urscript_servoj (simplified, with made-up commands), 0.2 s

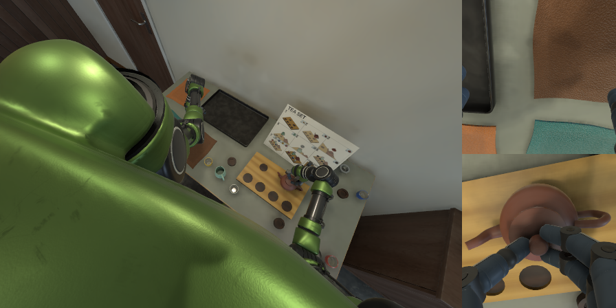R joints -9 1 92 39 -83 103, 474 -88 112, 0 0 -100, -9 -100 0, 7, tips 0 -16 145, 12 9 146, -12 8 146. L joints 41 32 53 -28 -115 -46, 443 595 141, 0 0 -100, -100 0 0, 126, tips 0 75 145, 12 -74 147, -12 -74 147. Torso joints 764. Base. Head 37 65. Camera 82 39 967, 33 25 -91, 61 -80 0
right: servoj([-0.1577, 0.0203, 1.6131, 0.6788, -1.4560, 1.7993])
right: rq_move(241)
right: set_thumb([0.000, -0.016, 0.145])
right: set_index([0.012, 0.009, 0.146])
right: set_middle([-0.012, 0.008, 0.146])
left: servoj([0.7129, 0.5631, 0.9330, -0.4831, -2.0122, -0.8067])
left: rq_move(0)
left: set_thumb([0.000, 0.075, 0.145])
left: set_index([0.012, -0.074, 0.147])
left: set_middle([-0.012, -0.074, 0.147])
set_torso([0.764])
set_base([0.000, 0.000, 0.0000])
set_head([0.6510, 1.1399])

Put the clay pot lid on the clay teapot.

right: servoj([-0.1566, 0.0185, 1.6130, 0.6801, -1.4549, 1.7972])
right: rq_move(255)
right: set_thumb([0.000, -0.009, 0.143])
right: set_index([0.012, 0.001, 0.143])
right: set_middle([-0.012, 0.002, 0.144])
set_base([0.000, 0.000, 0.0003])
